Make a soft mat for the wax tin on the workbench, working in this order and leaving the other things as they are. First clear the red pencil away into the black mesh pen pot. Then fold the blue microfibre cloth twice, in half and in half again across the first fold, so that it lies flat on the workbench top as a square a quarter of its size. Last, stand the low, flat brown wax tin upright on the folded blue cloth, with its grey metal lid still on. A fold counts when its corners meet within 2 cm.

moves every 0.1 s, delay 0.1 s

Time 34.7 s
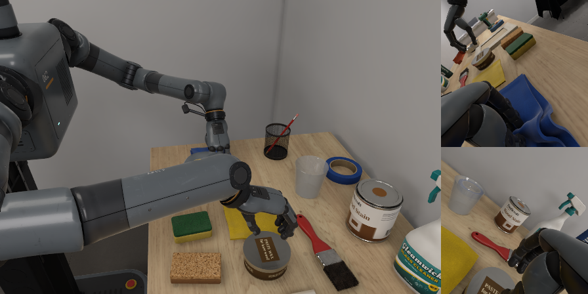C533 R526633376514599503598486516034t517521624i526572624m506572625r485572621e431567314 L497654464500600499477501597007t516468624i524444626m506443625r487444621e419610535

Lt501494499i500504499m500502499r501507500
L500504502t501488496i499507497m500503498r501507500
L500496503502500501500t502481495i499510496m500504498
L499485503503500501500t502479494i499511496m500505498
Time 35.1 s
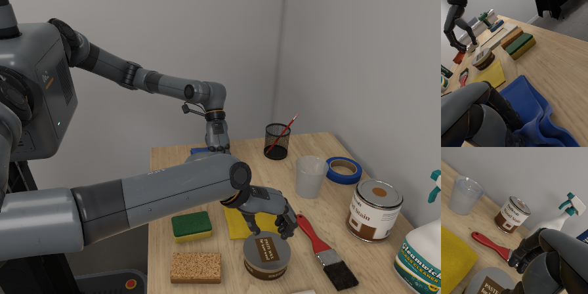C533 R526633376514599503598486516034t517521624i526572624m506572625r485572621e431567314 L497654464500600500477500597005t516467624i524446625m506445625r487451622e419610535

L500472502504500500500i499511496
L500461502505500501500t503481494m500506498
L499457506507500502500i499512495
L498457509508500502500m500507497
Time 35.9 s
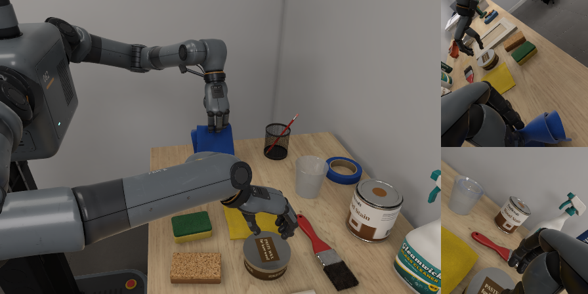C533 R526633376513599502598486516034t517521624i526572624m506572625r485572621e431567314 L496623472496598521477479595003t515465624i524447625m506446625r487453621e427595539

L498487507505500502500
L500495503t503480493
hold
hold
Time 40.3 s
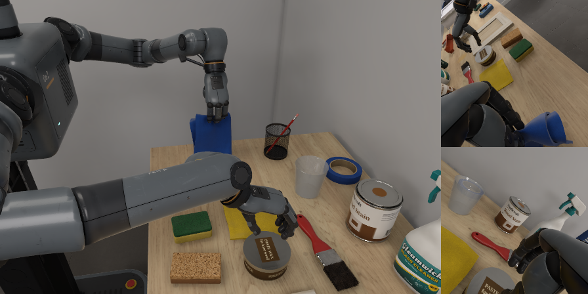C533 R526633376513599502598486516034t517521624i526572624m506572625r485572621e431567314 L495618475494596527477472593002t515465624i524447625m506446625r487453621e430591540

hold
L500501499501500500500
L501509493503500500500
L503517486506500501500
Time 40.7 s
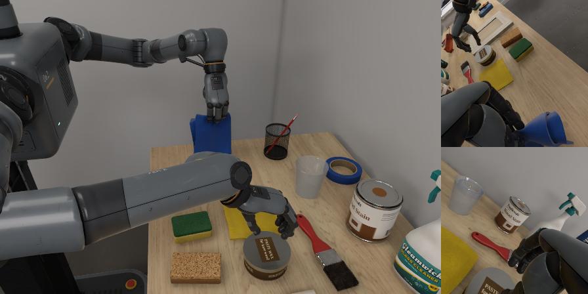C533 R526633376514599502598486516034t517521624i526572624m506572625r485572621e431567314 L495619475494596528477471593002t515465624i524447625m506446625r487453621e430591540

L504523480508500502500
L505525476508500501500
L505525474506500501500
L505524473504500500500
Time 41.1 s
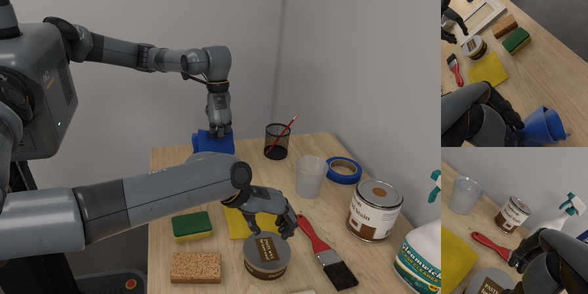C533 R526633376513599502598486516034t517521624i526572624m506572625r485572621e431567314 L497629466492592538478461589002t515465624i524447625m506446625r487453621e436593532

L505523473504500500500
L505523473504501500500
L506523473503501500500
L505522473502500500500
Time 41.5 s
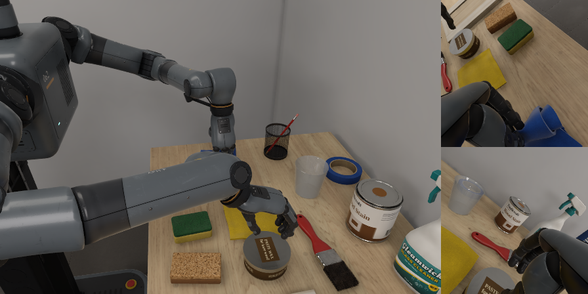C533 R526633376514599502598486516034t517521624i526572624m506572625r485572621e431567314 L499640454491589544479455587002t515465624i524447625m506446625r487453621e442595522

L504518475502500500500
L504516479
L504513482
L503510485
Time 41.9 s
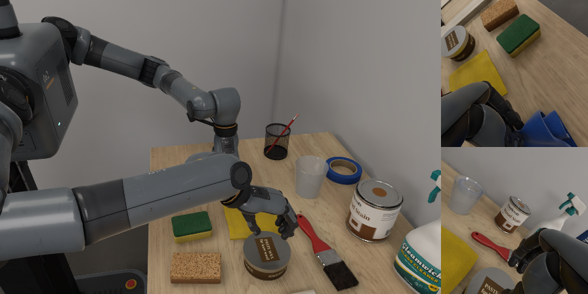C533 R526633376513599502598486516034t517521624i526572624m506572625r485572621e431567314 L501648444490588546479453585002t515465624i524447625m506446625r487453621e446597511

L501506492
L500502498
hold
hold
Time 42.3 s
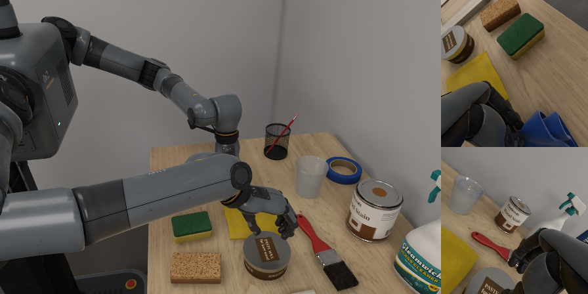C533 R526633376513599503598486516034t517521624i526572624m506572625r485572621e431567314 L502650440490588546479453586002t515465624i524447625m506446625r487453621e446598507

hold
Lt504481494i499511496r500499500
Lt503490496i500502498m500498499r499492501
Lt502508499i501485501m500485500r498478501
Lt502520500i502478500m500480500r497470500
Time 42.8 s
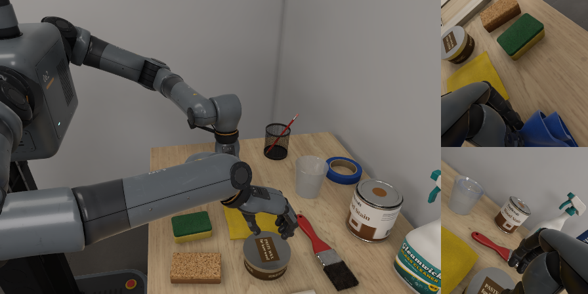C533 R526633376513599503598486516034t517521624i526572624m506572625r485572621e431567314 L502650441491588546479453586003t515465624i524447625m506445625r487451621e446598507

Lt502523500i502475499m500483499
Lt501516500i502485499m500486500r499488499
Lt500506500m500492500r500495499
Lm500496500
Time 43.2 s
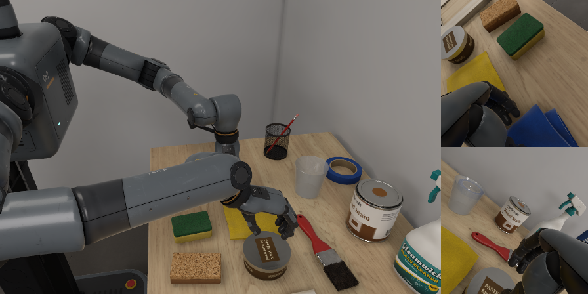C533 R526633376513599502598486516034t517521624i526572624m506572625r485572621e431567314 L502650441491588546479453586046t517486624i526421625m506424624r485422621e446598507

hold
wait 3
L500499499
L500492498
L500485497
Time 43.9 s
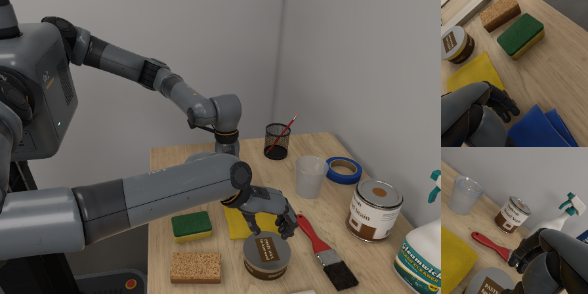C533 R526633376513599502598486516034t517521624i526572624m506572625r485572621e431567314 L502650440491588546479453586050t517487624i527420625m506420624r484420621e446598507

L500480499498500499500
L500478502496500499500
L499476509492500499500
L497475514488500498500
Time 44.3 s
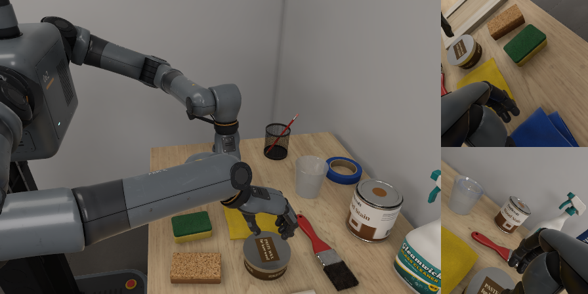C533 R526633376513599503598486516034t517521624i526572624m506572625r485572621e431567314 L502642440492590543478456587050t517487624i527420625m506420624r484420621e447596509

L496476517487499497500
L496478517487500498500
L497484513490500499500
L498489509493500499500
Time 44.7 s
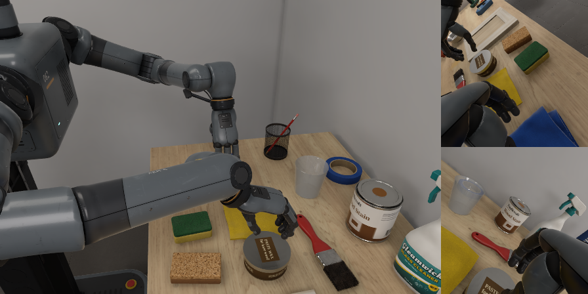C533 R526633376514599503598486516034t517521624i526572624m506572625r485572621e431567314 L501631446495597526477474594050t517487624i527420625m506420624r484420621e441597521

hold
L500499501499500500500
hold
hold
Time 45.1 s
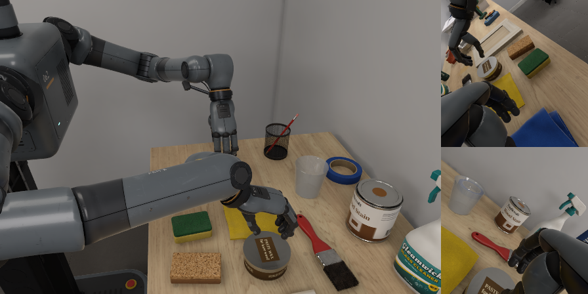C533 R526633376513599503598486516034t517521624i526572624m506572625r485572621e431567314 L500629448497598519477481595050t517487624i527420625m506420624r484420621e439598524

Ri500501500
Rt499493501i501510500m500504500r500501500
Rt499475500i503529497m500520499r499511500
Rt500459494i504541491m500539493r497528498
Rt501452484i505543484m500545488r495547489
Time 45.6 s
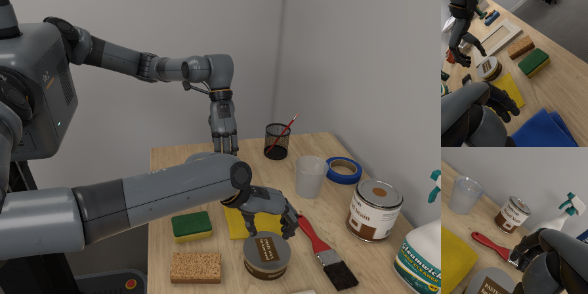C533 R526633376513599502598486516065t516506625i528591624m506585625r485579621e431567314 L500629448496598519477481595050t517487624i527420625m506420624r484420621e439598524

Ri503528487m500537485r496544484
Rt500481487i502517490r497527487
Ri501507495m500510493r499511493
Rt500497496r499506496
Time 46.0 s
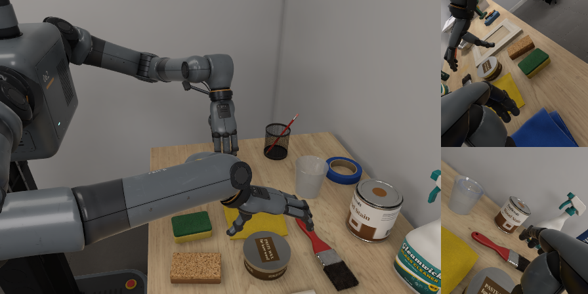C533 R526633376514599502598486516096t517465609i532628608m506628610r480626607e431567314 L500629448496598519477480595050t517487624i527420625m506420624r484420621e439598524

hold
Rr500502498
R500502500t500504503i499495504m500496504r501494505 L499499504
R500507501t500507507i499489509m500490509r501488509 L496497513
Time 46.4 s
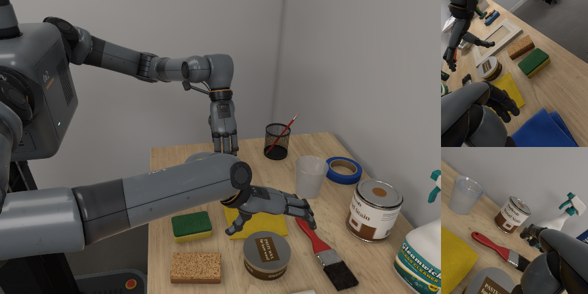C533 R526633376514599502598486516096t517464607i532630606m506631608r480630604e431567314 L500629448496598519477481595050t517487624i527420625m506420624r484420621e439598524

R500512501t500511509i499488510m500488510r501489509 L491494524
R500515501t500506505i500498501m500498501r500496503 L487491536
R500517501t500499500i500499501m500499501 L485489544
R500517501t500501501i500498502m500498502r500498501 L483489547
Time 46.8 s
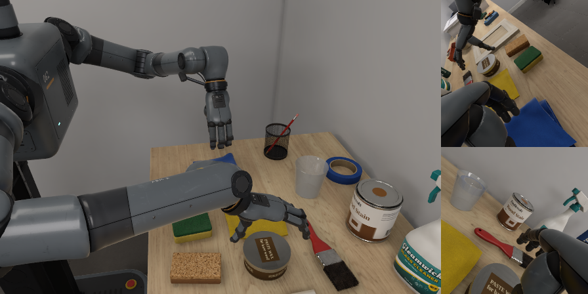C533 R526639377513599503598486516096t517473615i531620614m506622615r481620613e431570314 L496626461497598519477481595050t517487624i527420625m506420624r484420621e433598531

R500516500t500502501m500496503 L483489548500500501500
R500516500t500504502 L483489548
R500516499t500501500i500497501m500498500 L483489547
R500516499t500505503i500495502m500497501 L484489545
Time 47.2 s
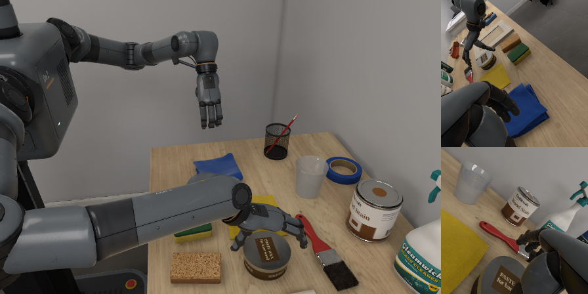C533 R526646377513599503598486516096t517475616i530618617m506619618r481618614e432574315 L489621482497598519477481595050t517487624i527420625m506420624r484420621e420595545

R500515500t500499500i500500499m500500501 L486490540
R500512500t500501500i500502499m500501500 L489493530e480488514
R500509500t500498499i500500501m500501500r500496503 L494495519
Rt500502501i500497501m500498500r500500501 L498498508
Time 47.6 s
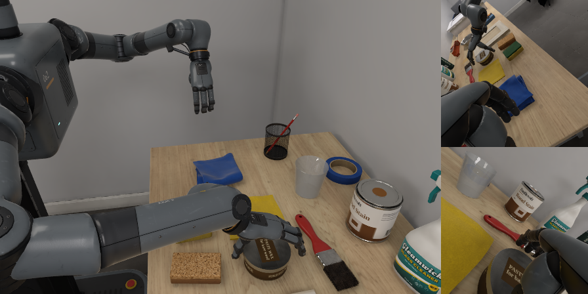C533 R526652377514599502598486516096t517476617i530617617m506618618r481618614e433577316 L483617497497598519477481595050t517487624i527420625m506420624r484420621e409590553

Rt500500499i500500499m500500499r500501500
Ri500502499m500501500 L500500500
Rt500499499m500501500
Rt500503501i500498502m500496503r501494503
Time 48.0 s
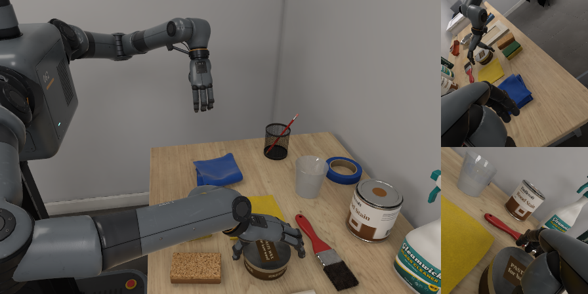C533 R526653377513599503598486516096t517478617i530617617m506618618r481618615e433578316 L483617498496598519477480595050t517487624i527420625m506420624r484420621e408590554

Rt500508505i499491506m500490506r501489506
Rt500512506i499487507m500488506r501488506
Rt500506503i498486505m500488503r501489503
Rt500494496i500496501m500488501r501490501
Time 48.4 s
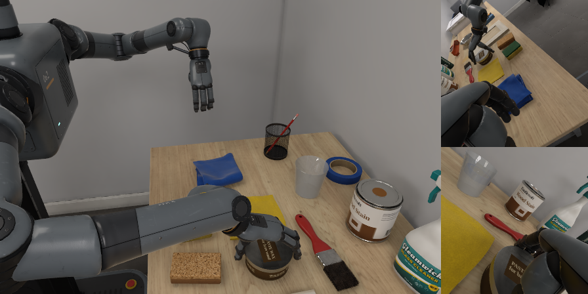C533 R526653377514599503598486516096t517482620i529610622m506608624r482607621e433578316 L483617498496598519477480595050t517487624i527420625m506420624r484420621e408589554

Rt500511504i500495502m500499500r500497500
Rt500524507i500493503m500500501
Rt500536508i499485504m500499501
Rt500531506i499481505m500494501r500496501
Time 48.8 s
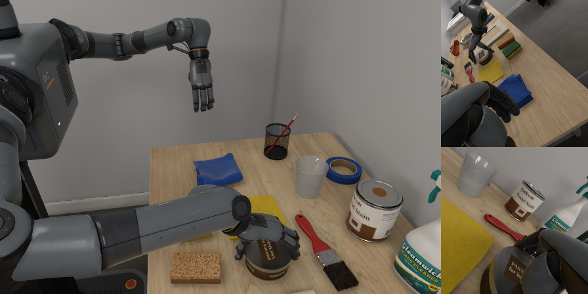C533 R526652377514599503598486516096t517485621i529609622m506608624r482604621e433578316 L483617498496598519477480595050t517487624i527420625m506420624r484420621e408589554

Rt501526504m500491501r501491502
Ri498480505m500490501 L501500500
Rm500490501
hold
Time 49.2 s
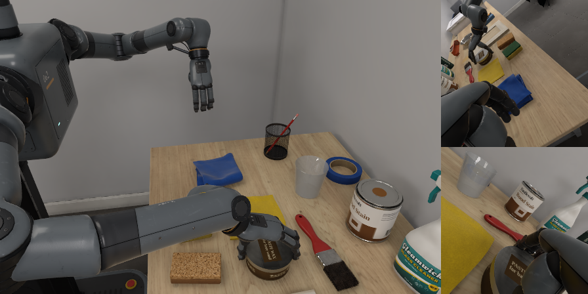C533 R526652377514599503598486516096t517489622i529607623m506608624r482603621e433578316 L483617498496598519477480595050t517487624i527420625m506420624r484420621e408589554

hold
R500494499
R500486500
R501477501t499523504
R500473501
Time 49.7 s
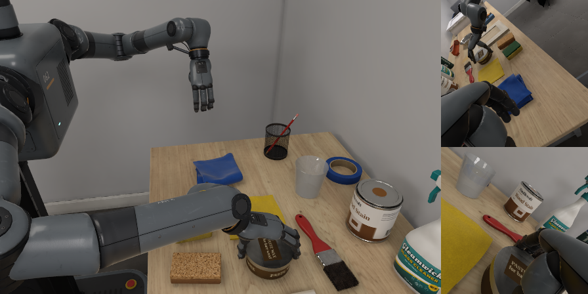C533 R526650376514599503598486516096t518489622i529607623m506608624r482603621e433576315 L483617498496598519477480595050t517487624i527420625m506420624r484420621e408590554

R499476501
R499483500
R500491500
hold
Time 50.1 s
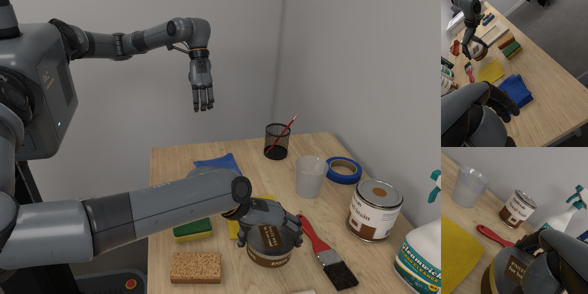C533 R526641377514599502598486516096t517488622i529606623m506608624r482603621e432571314 L483617498496598519477480595050t517487624i527420625m506420624r484420621e408589554

hold
hold
hold
R496493509
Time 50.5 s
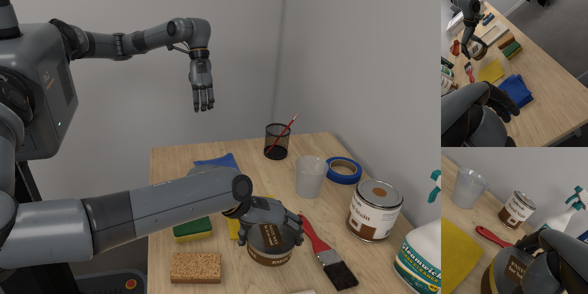C533 R526640377513599503598486516096t517488622i529606623m506608624r482603621e432571314 L483617498496598519477480595050t517487624i527420625m506420624r484420621e408589554

R492487519500499499500
R487483531t499524504
R483482540499499500500
R480487546
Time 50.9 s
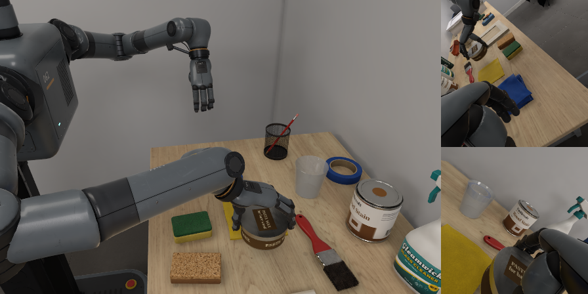C533 R522635387514599503598486517096t517488622i529606623m506608624r482603621e433571315 L483617498496598519477480595050t517487624i527420625m506420624r484420621e408589554

R479494548500498500500
R479499549
R479500549500498500500
R479500549
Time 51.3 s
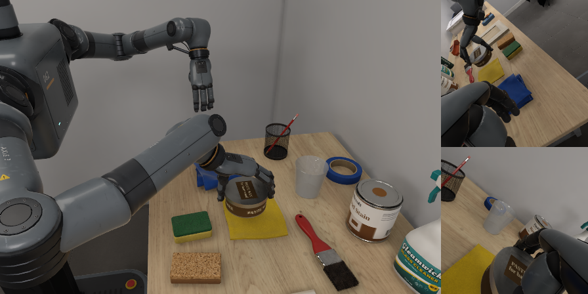C533 R513633408514599503597486519096t517488622i529606623m506608624r482603621e441578320 L483617498496598519477480595050t517487624i527420625m506420624r484420621e408589554

R479500549500498500500
R478500550e522526531
R478500549500498500500t500522504
R479500548
